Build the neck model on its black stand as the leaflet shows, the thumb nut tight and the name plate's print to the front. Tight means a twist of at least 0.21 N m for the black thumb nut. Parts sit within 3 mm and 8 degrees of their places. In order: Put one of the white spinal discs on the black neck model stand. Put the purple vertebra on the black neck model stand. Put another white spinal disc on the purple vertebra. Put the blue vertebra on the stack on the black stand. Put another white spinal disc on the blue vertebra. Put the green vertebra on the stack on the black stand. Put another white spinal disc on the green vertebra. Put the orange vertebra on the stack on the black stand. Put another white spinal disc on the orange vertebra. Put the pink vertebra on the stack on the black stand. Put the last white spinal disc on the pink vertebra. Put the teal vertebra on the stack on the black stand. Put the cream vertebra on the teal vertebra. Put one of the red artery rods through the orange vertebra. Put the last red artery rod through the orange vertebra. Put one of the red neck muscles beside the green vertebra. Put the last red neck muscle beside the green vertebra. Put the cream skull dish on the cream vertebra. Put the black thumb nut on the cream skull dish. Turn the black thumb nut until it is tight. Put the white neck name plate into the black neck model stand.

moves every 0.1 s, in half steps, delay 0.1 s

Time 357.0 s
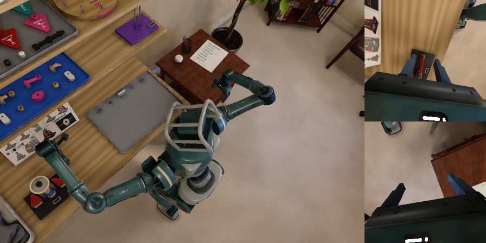C561 R622871505499600501439499579110e659782448 L414827367509598518583502444046e454802306

L553536622539430483500
L551536623539432490503
L552536625538432494500
L549536623535436499503e500502500
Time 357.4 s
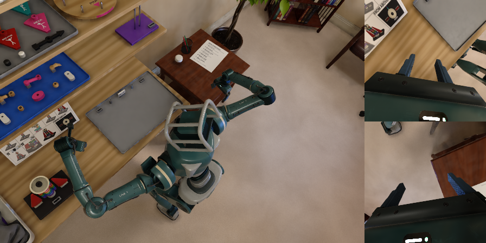C561 R622871505499600501439499579110e659782448 L424833390504590543599502486052e455807303

L548536620532442504500e492486517
L547534616528450505504e480476543
L548538611524456506500e470470568
L548538611522460506503e463478593
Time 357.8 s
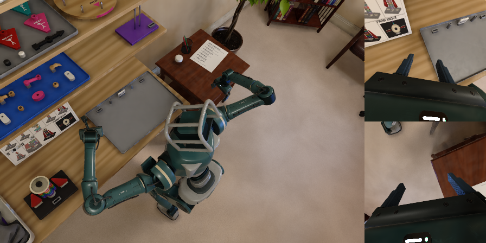C561 R622871505499600501439499579110e659782448 L435842418477577559594503533059e451803312

L554538616519464507500e459484625
L554540618514470507503e467482649
L557540619512474505500e481486662
L556538616509478504503e498496664
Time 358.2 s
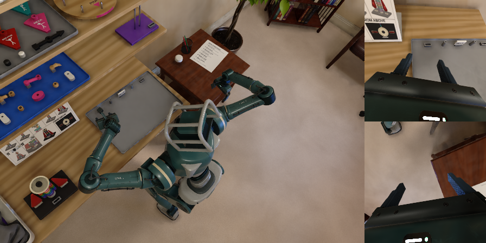C561 R621871505499600501439499579110e659782448 L446850443458569559583502556065e445799342

L555540614507484502500e514508660
L557542613504486501503e526518652
L558542615502486501500e539528647
L553544614502488501503e554534639
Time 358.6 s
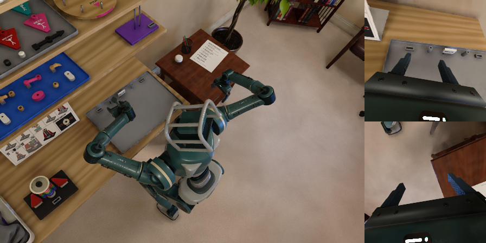C561 R622871505499600501439499579110e659782448 L456857464451566557576501565071e448800367

L544550612502488501500
L530552604502490501500
L509548580
L493540550500498500500
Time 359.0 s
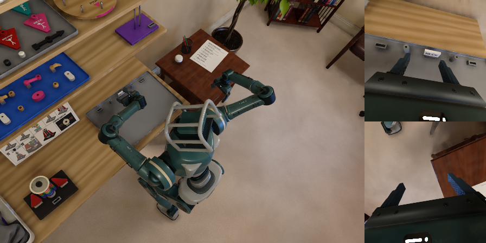C561 R622871505499600501439499579110e659782448 L465869489445565552570501572074e462811396

L490524523
hold
hold
hold
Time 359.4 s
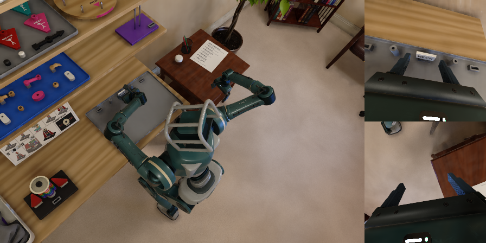C561 R622871505498600501439499579110e659782448 L464873494445565552569501572074e463814398

hold
L494508508
L486516516
L480522520
L480522520
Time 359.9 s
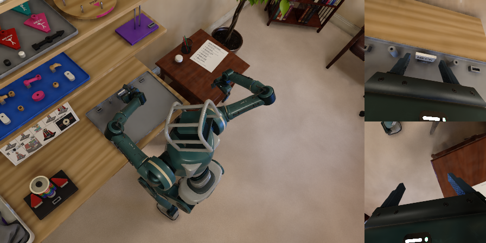C561 R622871505498600501439499579110e659782448 L462875496445565552569501572074e464816400

L484520519
L487516514
L491508506
L497502503
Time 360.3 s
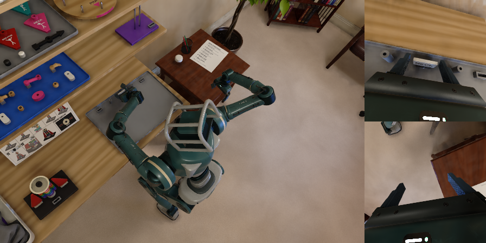C561 R622871505498600501439499579110e659782448 L459878499445565552569501572074e465819401

hold
hold
L500500500500498500460
L500500500500498500460
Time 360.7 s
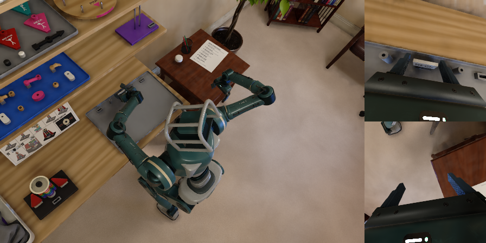C561 R622871505498600501439499579110e659782448 L458879500445565552569501572073e466820401

L500500500500500500460
L500500500500500500460
L499500498501500502460
L500500500500500500490
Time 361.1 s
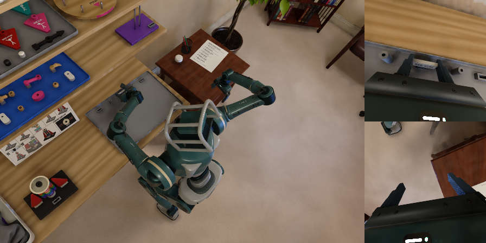C561 R622871505498600501439499579110e659782448 L458879500444565552569501572055e466820402

L500498500500500500490
L502482499500500500490
L507462494e496468493
L524442473
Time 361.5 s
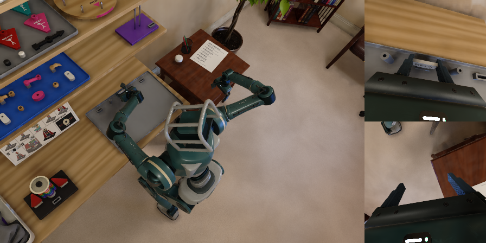C561 R621871505498600501439499579110e659782448 L459875499444565552569501572055e465817401

L533434446
L512448414
L479468390
L455486377e437470395
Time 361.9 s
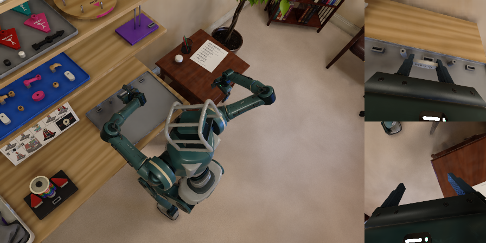C561 R622872505498600500439499579110e659782448 L461864482444565552569501572055e456807388

L444496376500500500500e442478385
L440500377e451486378
L438502376e459494368
L438500376e469502359
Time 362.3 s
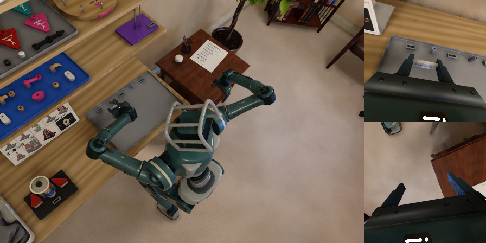C561 R622872505498600501439499579110e659782448 L449863456444564553569501572055e446803363

L440500375e482506354
L444500374e497510350
L450502375e511520346
L454502376e527530344
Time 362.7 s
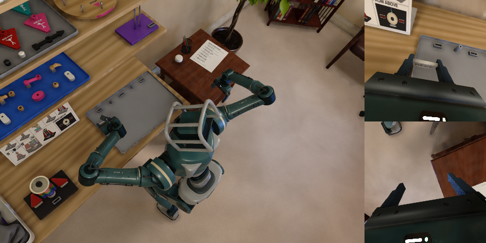C561 R622871505498600500439499579110e659782448 L437863429444564553569501572055e444806330

L458500375e545552343
L460500374
L462500372
L464500371500500500500
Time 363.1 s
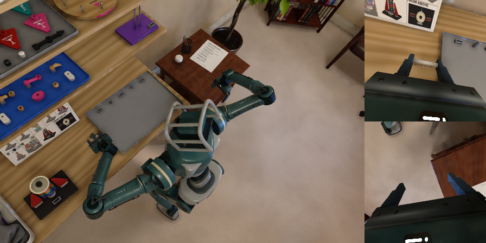C561 R622871505498600501439499579110e659782448 L428863403445565552569501572055e458818297

L467500370
L471500367e629574408
L473500367e630566428
L473500368e619546450
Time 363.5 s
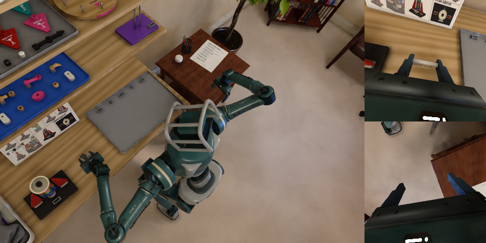C561 R622872505498600500439499579110e659782448 L422863375445564553569501572055e484834276

L471500369498502501500e606530463
L471502369e587522479
L467504370e569520488
L454506376e540516496
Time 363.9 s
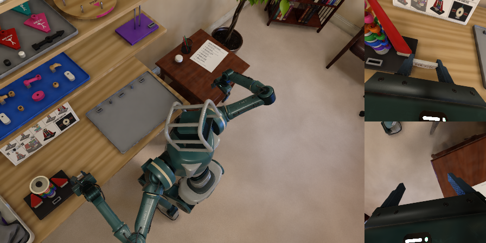C561 R622871505498600501439499579110e659782448 L416863346445565553570501571055e504839271

L439506386e506508500
L413510415e461500508
L397514449e427492515
L415524475e434488516
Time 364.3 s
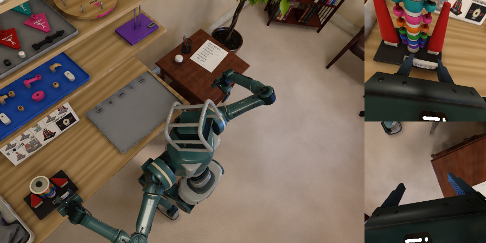C561 R622871505498600501439499579110e659782448 L401865329445564553570501571055e502841271

L447528489e461492510
L477524498e483500507
L492518502
L499512502
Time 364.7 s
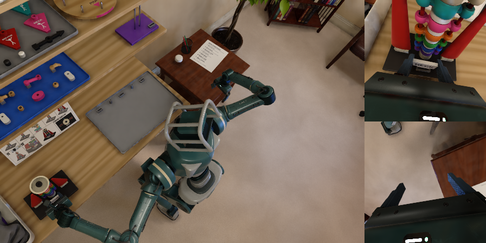C561 R622871505498600501439499579110e659781448 L391870326445565553570501571055e492839274

L500510500
hold
hold
hold
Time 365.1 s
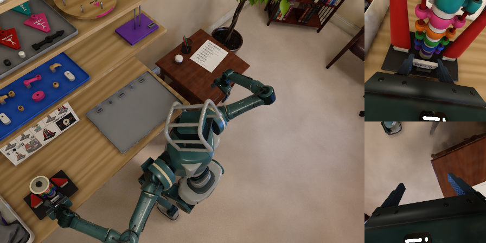C561 R622871505498600501439499579110e659782448 L391872326445565553570501571055e492839274

L502502501
L502504501
L502506499
L502504499
L502504499
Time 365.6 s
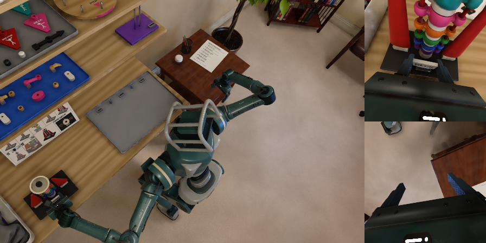C561 R622871505498600501439499579110e659782448 L392872326445565553570501571055e493840274

hold
L500504500
L500506500
L500508500
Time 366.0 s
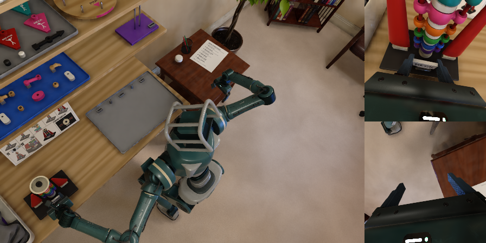C561 R622871505498600501439499579110e659781448 L392873327445565553570501571055e493840274

L499510498
L499500498
hold
hold
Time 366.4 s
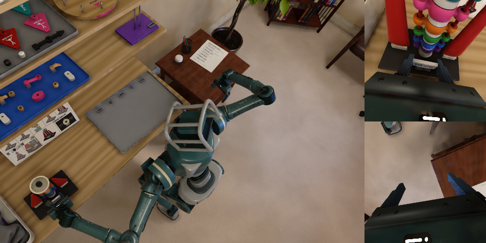C561 R622871505498600501439499579110e659782448 L392873327445565553570501571055e493840274

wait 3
L499498498
L499494498
L499492498
L499492498
hold
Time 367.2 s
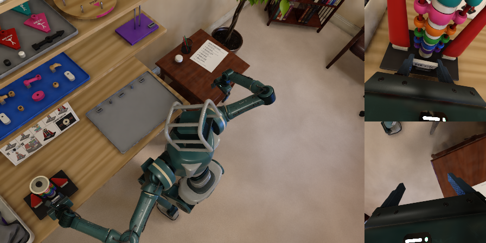C561 R622871505498600501439499579110e659781448 L392873326445565553570501571055e493839274

hold
hold
L500502500
L500504500
L500506500
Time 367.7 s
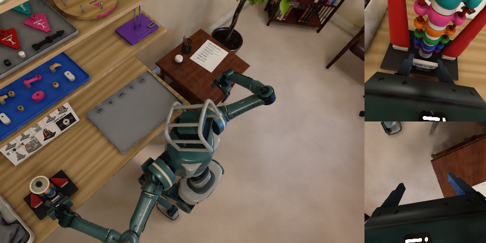C561 R622871505498600501439499579110e659781448 L392872326445565553570501571055e493839274

L500506500
L500508500
L500510500
L499500498
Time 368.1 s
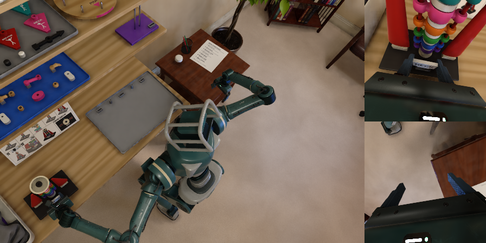C561 R622872505498600501439499579110e659781448 L392874327445565553570501571055e493839274

hold
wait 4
L499498498
L499496498
L499494498
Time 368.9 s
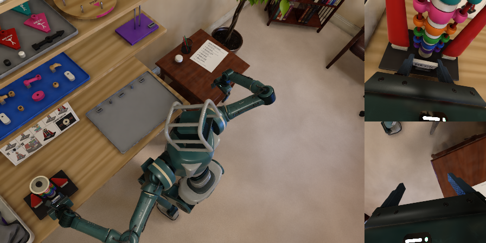C561 R622871505498600501439499579110e659782448 L392873327445565553570501571055e493839274

L499492498
hold
hold
L501502502
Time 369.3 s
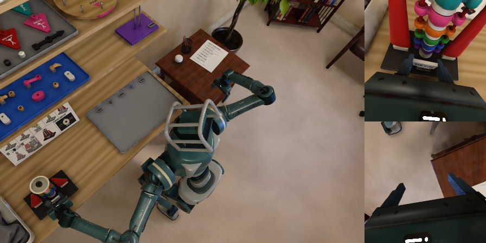C561 R622871505498600501439499579110e659781448 L392872326445565553570501571055e493839274

L499504502
L498504501
L500504500
L502506499
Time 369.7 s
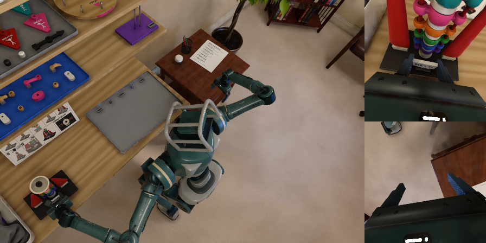C561 R622871505498600501439499579110e659781448 L392873327445565553570501571055e493839274

L500508500
L499510498
L500500500
L499500498
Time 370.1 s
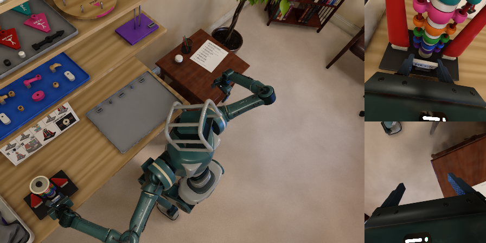C561 R622872505498600501439499579110e659782448 L392874327445565553570501571055e493839274

hold
hold
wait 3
L498496499
L498494499
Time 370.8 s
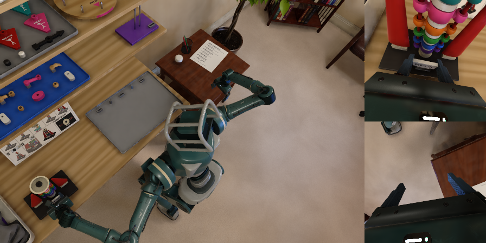C561 R622871505498600501439499579110e659782448 L392873327445565553570501571055e493839274

L499494498
hold
hold
L500504500
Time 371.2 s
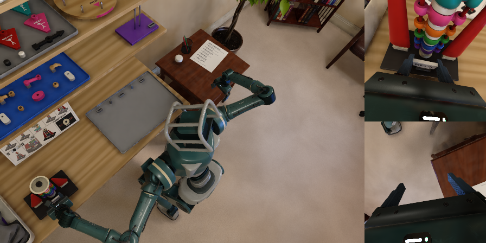C561 R622871505498600501439499579110e659781448 L392872326445565553570501571055e493839274

hold
L500504500
L500508500
L500512500
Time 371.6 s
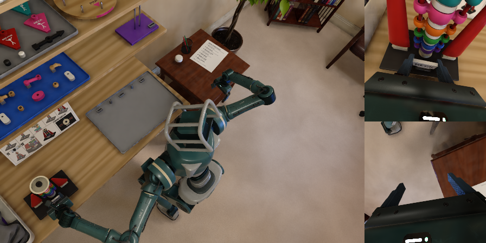C561 R622872505498600501439499579110e659781448 L392873327445565553570501571055e493839274

L500500500
L499494498
hold
hold
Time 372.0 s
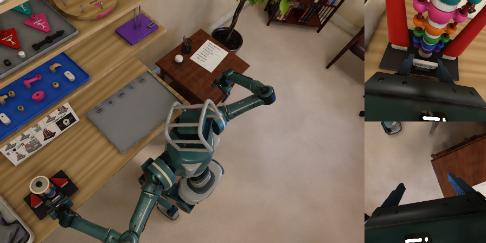C561 R622871505498600501439499579110e659782448 L392873327445565553570501571055e493838274

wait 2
L499498498
L499496498
L499494498
hold
L498498501
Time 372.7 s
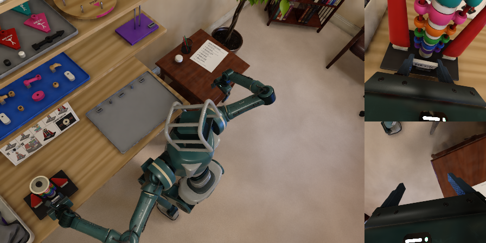C561 R621871505498600501439499579110e659781448 L392873326445565553570502571055e493838274

L498500501
L500502500
L500504500
L500506500
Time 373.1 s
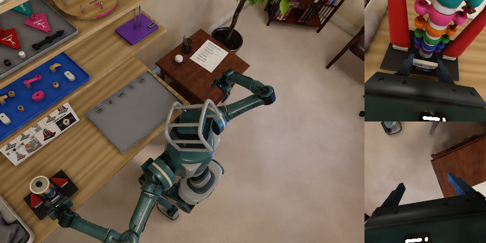C561 R622871505498600501439499579110e659781448 L392873326445565553570502571055e493838274

L500510500
L500500500
hold
hold
hold
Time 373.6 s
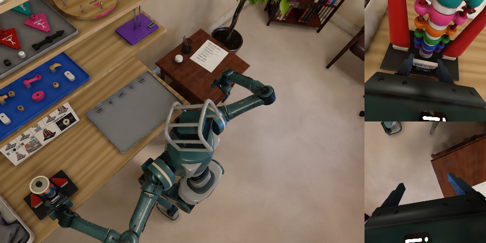C561 R622872505498600501439499579110e659782448 L392873326445565553570501571055e493838274

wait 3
L501498502
L502498501
L503498503
L502502501
hold
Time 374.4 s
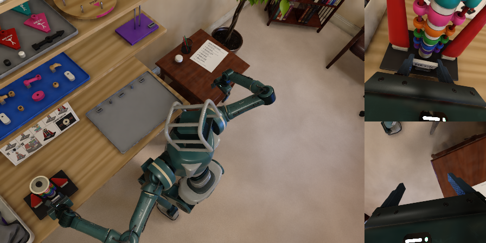C561 R622871505498600501439499579110e659781448 L392872327445565553570501571055e493838273

L500504500
L500504500
L500506500
L500508500
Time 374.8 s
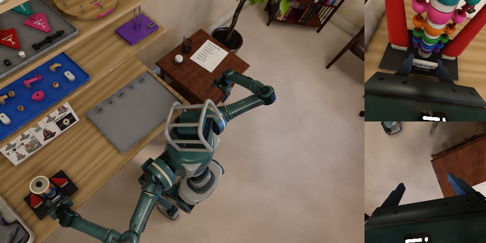C561 R622871505498600501439499579110e659781448 L392873327445565553570502571055e493838273

L500510500
L500510500
L500508500
L500510500
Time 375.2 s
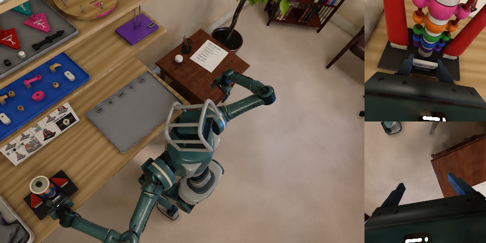C561 R622871505498600501439499579110e659781448 L392875327445565553570501571055e493838274

L500500500500500500500
hold
hold
hold
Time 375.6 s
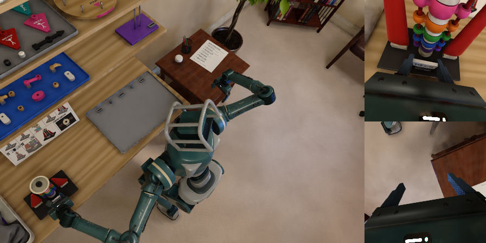C561 R622871505498600501439499579110e659782448 L392875327445564553570501571055e493838273

hold
hold
L500500500500500500515
hold
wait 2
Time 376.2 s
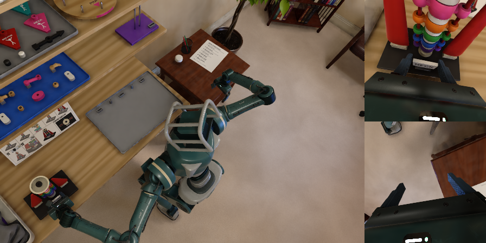C561 R622871505498600501439499579110e659782448 L392875327445565553570501571068e493838273

hold
L507494494
L517482485
L528466472
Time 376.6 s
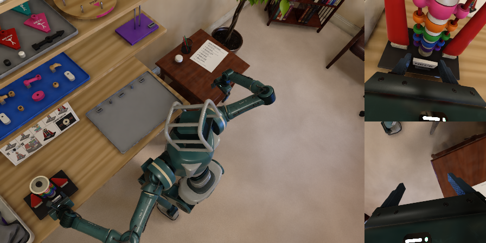C561 R621871505499600501439499579110e659781448 L394873325445565553570501571070e495838273

L537452461
L546444455e549508489
L550444454e549508491
L541452460e540504494
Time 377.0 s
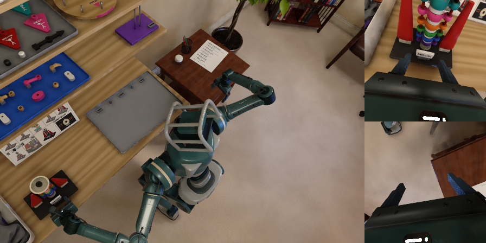C561 R622872505499600501439499579110e659782448 L402864317445565553570502572070e502839271

L530464471e528502497
L516480483
hold
hold
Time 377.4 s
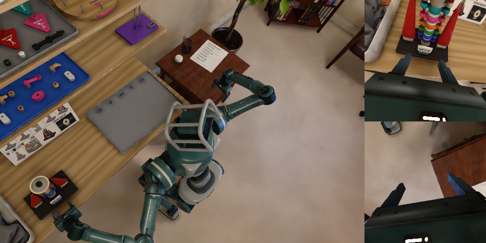C561 R622871505498600501439499579110e659781448 L407857312445564553570501571070e509839270

hold
hold
L500500500
hold
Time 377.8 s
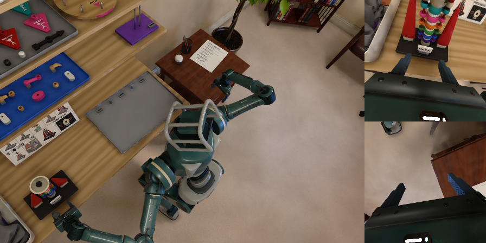C561 R622871505498600501439499579110e659781448 L407857312445565553570501571070e509839270

hold
hold
hold
hold
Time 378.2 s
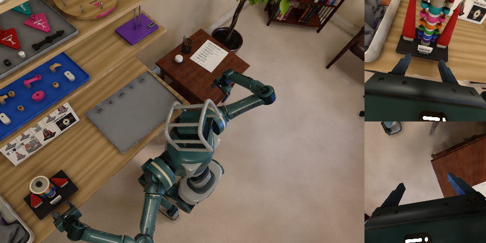C561 R622871505498600501439499579110e659781448 L407857312445565553570501571070e509839270

done
